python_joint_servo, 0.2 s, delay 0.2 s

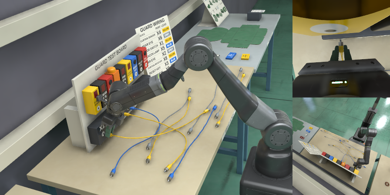R joints -19 48 64 -9 48 23, 732 140 85, 36 1 -93, 1 -100 0, 15. Torso joints 380. Base. Camera -36 1201 914, 42 -78 -46, -90 -42 -10
arm.servo_j([-0.336, 0.833, 1.120, -0.150, 0.843, 0.406])
arm.gripper.move(0.015)
torso.move(0.380)
base.move(0.000, 0.000, 0.000)

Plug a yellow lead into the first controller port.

arm.servo_j([-0.329, 0.863, 1.065, -0.149, 0.867, 0.394])
arm.gripper.move(0.000)
base.move(0.000, 0.000, -0.001)
